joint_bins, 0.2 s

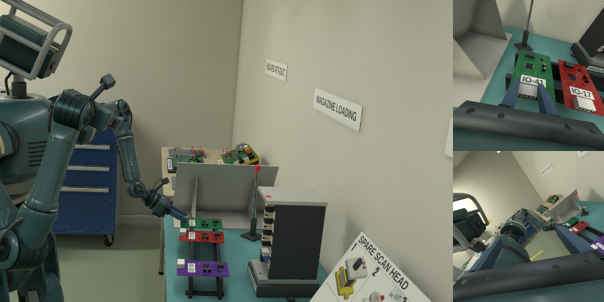R joints 55 26 -3 118 -56 86 11, 316 -96 588, -24 96 -12, 89 17 -42, 110. L joints 15 91 -82 105 -51 -49 -28, 341 547 89, 83 30 -48, 34 -94 1, 35. Torso joints 501. Base. Camera 906 -1201 798, -23 95 -23, 97 25 8

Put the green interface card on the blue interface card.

128 128 128 128 128 128 128 255 129 138 130 139 133 129 124 51 128 128 128 128
